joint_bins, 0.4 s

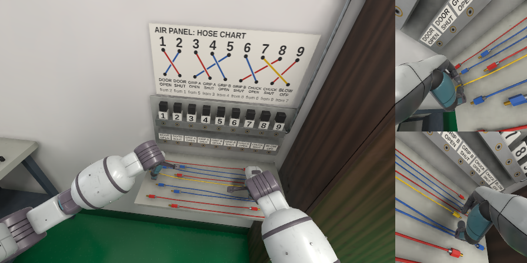R joints 59 32 -53 94 24 -66 30, 803 -111 29, 15 -12 -98, 95 30 11, 12, tips 24 36 133, 26 81 135, 8 54 93. L joints 38 33 -28 108 8 -102 51, 665 298 20, -14 13 -98, -87 -49 6, 0, tips 24 -44 133, 27 -72 135, 9 -55 81. Torso joints 538. Base. Camera 276 -102 708, 70 35 -63, 48 -88 4

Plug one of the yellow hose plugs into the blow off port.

128 128 128 128 128 128 128 26 128 128 128 128 128 128 128 128 128 127 129 129 128 128 129 128 0 128 128 128 128 128 128 128 128 128 128 128 128 128
